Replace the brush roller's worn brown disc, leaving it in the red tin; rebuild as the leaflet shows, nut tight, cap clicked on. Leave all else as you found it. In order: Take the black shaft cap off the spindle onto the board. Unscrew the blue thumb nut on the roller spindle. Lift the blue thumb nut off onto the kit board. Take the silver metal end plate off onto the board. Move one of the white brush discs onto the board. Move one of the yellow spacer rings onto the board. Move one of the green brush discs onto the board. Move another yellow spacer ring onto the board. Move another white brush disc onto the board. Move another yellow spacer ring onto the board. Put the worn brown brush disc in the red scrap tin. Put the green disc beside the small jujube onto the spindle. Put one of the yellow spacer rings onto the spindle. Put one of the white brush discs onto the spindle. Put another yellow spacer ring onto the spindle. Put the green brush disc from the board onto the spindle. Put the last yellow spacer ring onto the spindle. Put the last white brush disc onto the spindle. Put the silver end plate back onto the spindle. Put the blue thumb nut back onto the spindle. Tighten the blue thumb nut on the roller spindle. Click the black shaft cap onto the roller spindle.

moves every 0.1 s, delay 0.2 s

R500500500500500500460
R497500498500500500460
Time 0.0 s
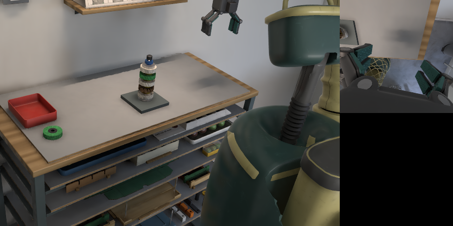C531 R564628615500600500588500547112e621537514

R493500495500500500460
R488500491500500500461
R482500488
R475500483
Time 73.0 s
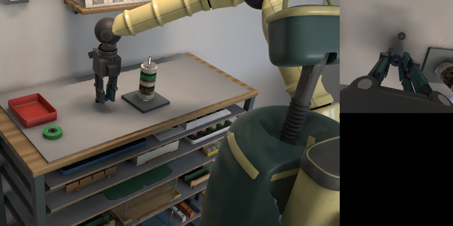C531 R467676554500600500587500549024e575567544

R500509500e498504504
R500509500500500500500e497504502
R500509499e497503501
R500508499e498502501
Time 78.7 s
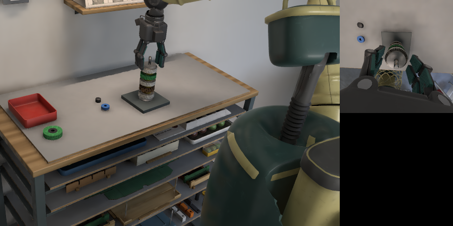C531 R502648575500600500588500547064e614556550

hold
hold
hold
hold
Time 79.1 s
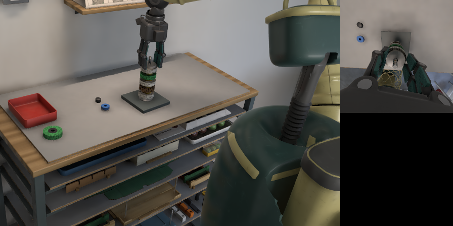C531 R502648575501600500588500547046e614556550

hold
R498501499500500501515
hold
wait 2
R500499499
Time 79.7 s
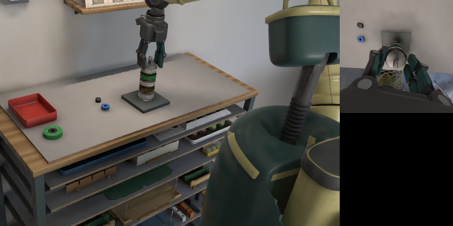C531 R502648575500600500588500547061e614556550

R500498499
R500497500
R500498500
hold
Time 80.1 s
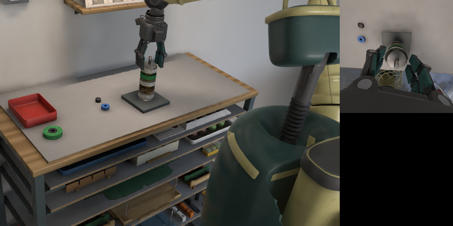C531 R501648575500600500588500547062e614556550

hold
R500500500500500499473
R500500500
hold
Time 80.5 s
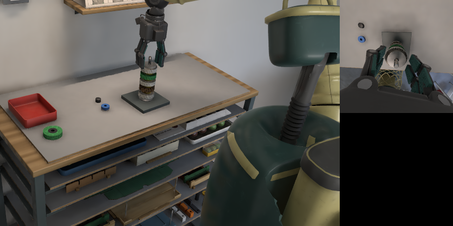C531 R502648575500600500588500547062e614556550

hold
hold
hold
hold
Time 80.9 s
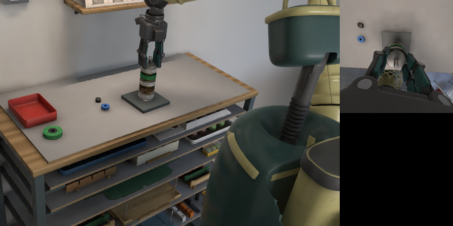C531 R502648575501600500588500547042e614556550

R500500499500500500490
hold
hold
R500500500
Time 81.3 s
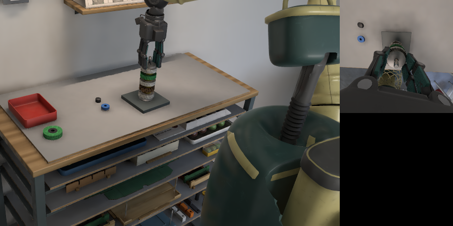C531 R502648575501600500588500547042e614556550

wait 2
R500495500
R499489500
R499482499e504498498
R499478499e505497497
R500477500e504496496
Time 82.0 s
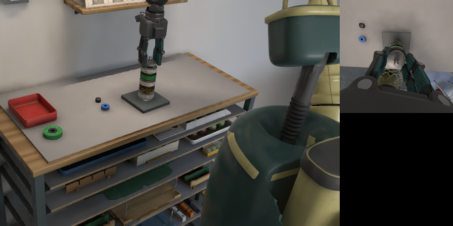C531 R501645575500600500588500547042e614555549

R499477498e503496494
R495480492e499495492
R489483485e493495490
R482490473e486495487
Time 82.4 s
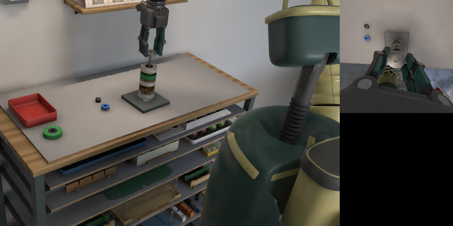C531 R501635574500600500589500547042e616554547

R476497465e481495484
R473500460e477495483
R473500459e477496483
R474501460e477497483
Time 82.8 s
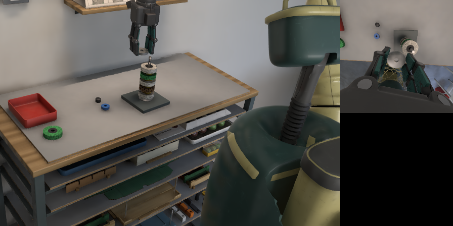C531 R492631562501600500588499547042e610552542

R475504462e477499484
R478512468e479501487
R482520476e481503492
R488529484e484505497
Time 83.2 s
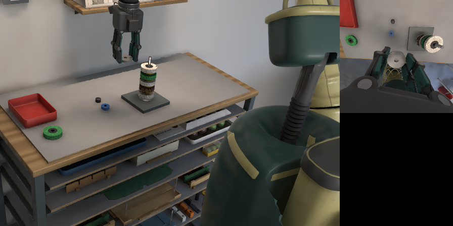C531 R481633546501600500588499547042e599550535

R493537489e486506501
R496543495e487508505
R498546500e487509507
R499548501500500501500e487511508
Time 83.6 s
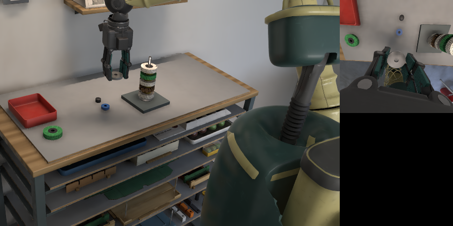C531 R475646539501600500589499547042e590552533

R500548499e486511507
R501545499e485511506
R501540499e486510505
R501530500e489508504
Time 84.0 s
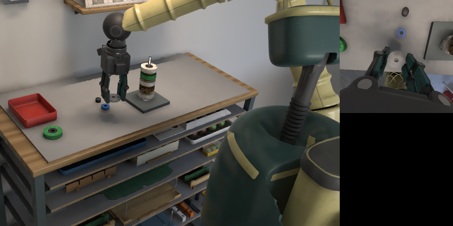C531 R475667539500600500589500546042e584557536

R501521501e492506503
R501514501e495505502
R500510501e496504501
R500508501e496503501
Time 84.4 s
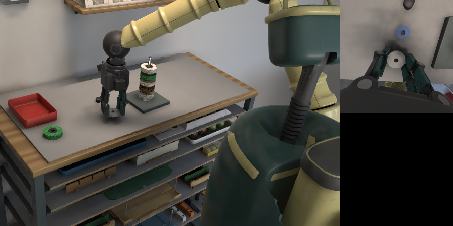C531 R475680540500600500589500547042e579561538

R500508500e497502501
Re498501501
hold
hold
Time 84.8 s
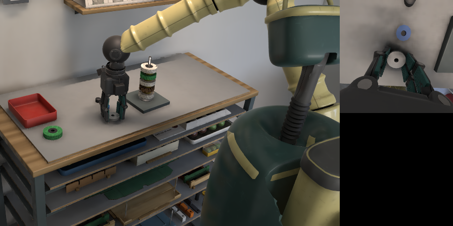C531 R475684540500600500588500547042e578562539

hold
R500500500500500500520
hold
hold
hold
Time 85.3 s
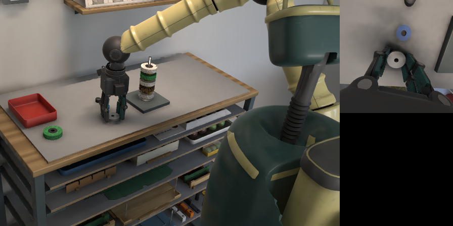C531 R475683540500600500589500547045e578562539

hold
hold
R500494500
R501488500
R501479500
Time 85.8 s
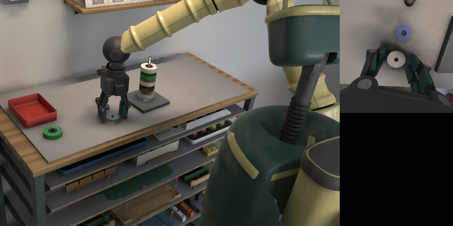C531 R475683540500600500589500547062e578562539

R500472500500500500516
R499464500e513491496
R499460499e514491496
R499455500e514490495
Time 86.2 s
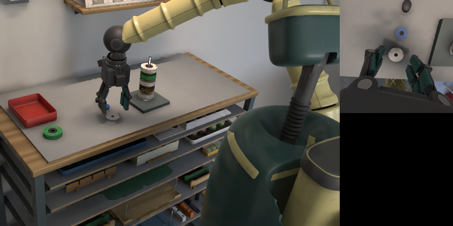C531 R476673540500600500589500546073e581559537

R500453499e514490494
R500451500e514490493
R501452502e513491494
R504458507e513493497
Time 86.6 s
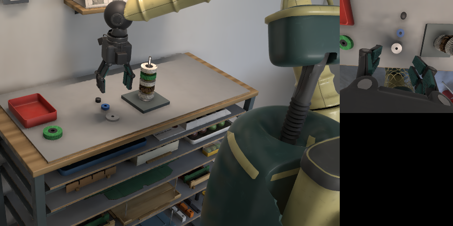C531 R475651540500600500589500546078e589554534

R507466513e514495501
R513476520e517497506
R519484527e520498511
R524492534e523500515
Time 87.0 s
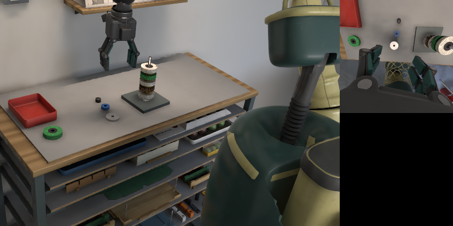C531 R478636544500600500589500547078e594551533

R526497540e524502518
R527500542e525504519
R528501540e524504518
R526503536e522504516
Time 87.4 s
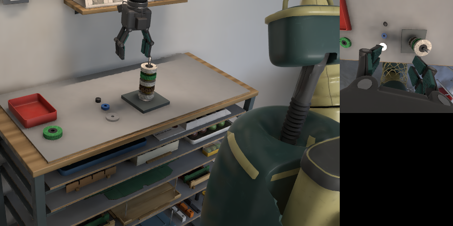C531 R490633561500600500589501547078e607552541

R523506531e518504514
R515513521e511505511
R507521511e503505508
R502524504e497505506
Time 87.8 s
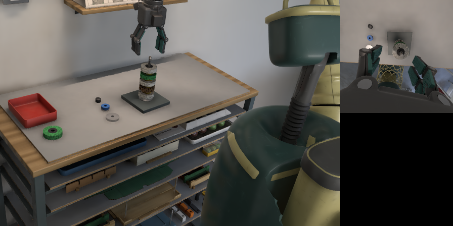C531 R500635573500600500588501547078e614553546

R500524500e496504505
R501522499e496504504
R501518499e497503503
R501515499e497503503
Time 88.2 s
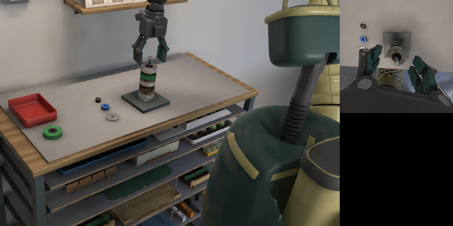C531 R501646575500600500589500547078e615555550

R500512500e498502502
R500506500e498501501
Re499500501
R500500499
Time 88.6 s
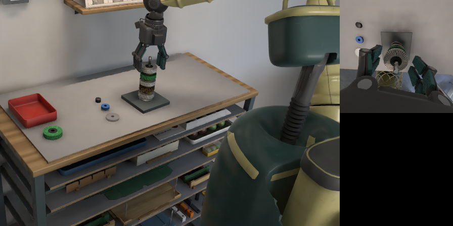C531 R501652575500600500589500546078e613557551

hold
hold
hold
R500499500500500500473
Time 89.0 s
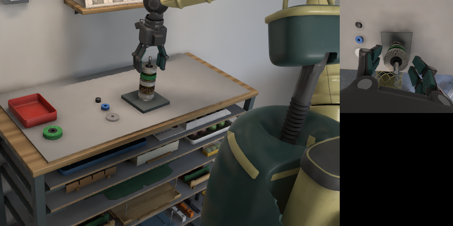C531 R501652575500600500589500546078e613557551

hold
hold
hold
hold
hold
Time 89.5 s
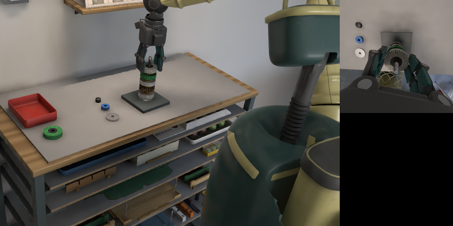C531 R501652575500600500589500546056e613557551

R500500499500500500494
hold
hold
hold
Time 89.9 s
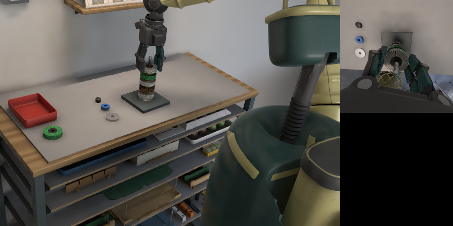C531 R501652575500600500589500546056e613557551

hold
R500495500
R500488500
R499482499
R499479499
R499477500e503497496
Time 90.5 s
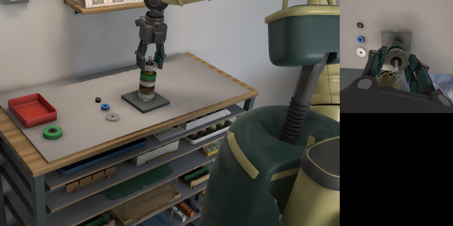C531 R501647575500600500589500547056e614556550

R499477500e503498497
R500477500e503497496
R501478502e504497496
R507482509e507498500
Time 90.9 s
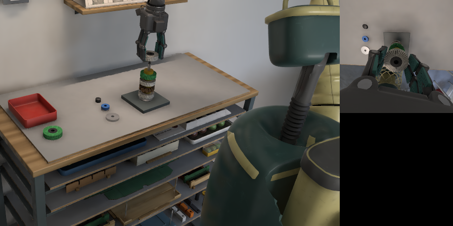C531 R501637575500600500589500546056e616554548

R513486518e512500504
R521493529e518504510
R527498536e522507513
R529500540e522508514
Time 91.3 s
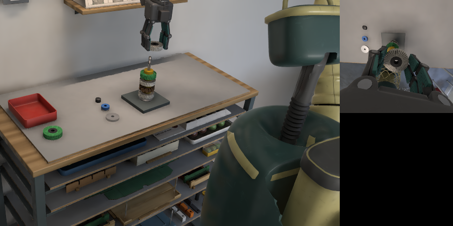C531 R505632580500600500588500547056e619554548

R529499540e521508514
R529499541e521508514
R529500540e519508513
R528500539e518509512
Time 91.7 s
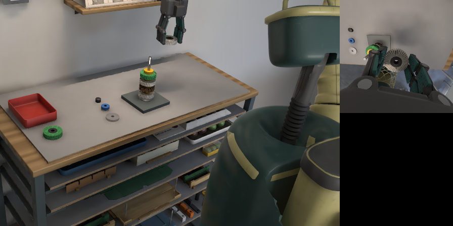C531 R518631597500600500589501547056e629557554

R527499538e517509511
R526500536e515509511
R526504535e514510511
R521512529e511510511
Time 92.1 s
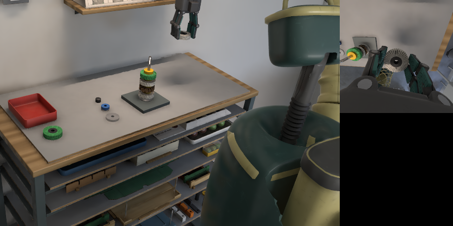C531 R531631614500600499589501547056e637561559

R516520523e508510511
R510530515e505510511
R505538508e502511511
R501544503e499511511
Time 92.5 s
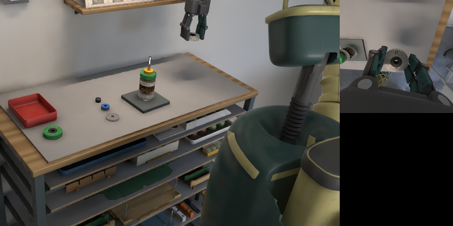C531 R540638626500600500589500546056e643566564

R499546501e498512511
R500548499e498512512
R501548499e498513512
R501544500e497512511
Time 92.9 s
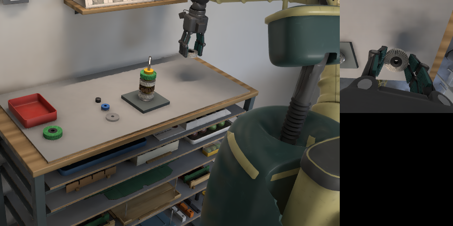C531 R541657627500600500589500546056e643571569

R501540500e496512510
R501529499e497509508
R501520498e498506505
R500512499e499504503
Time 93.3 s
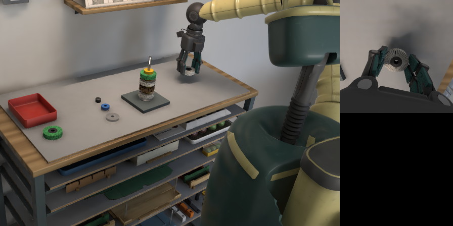C531 R542676627500600500589500546056e642576574

R500509499e499503503
R500508500e499502502
R500508500e498502502
R500505499e499502501
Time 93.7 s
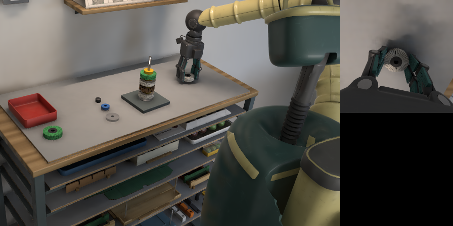C531 R542682627500600500589500547056e641578576

hold
hold
hold
R500500500500500500518
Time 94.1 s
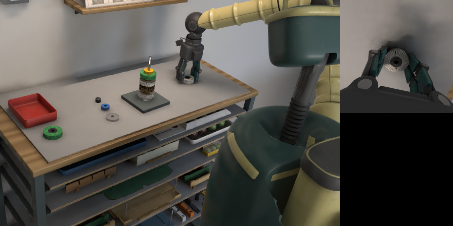C531 R542683627500600500589500547056e641579576

hold
hold
hold
hold
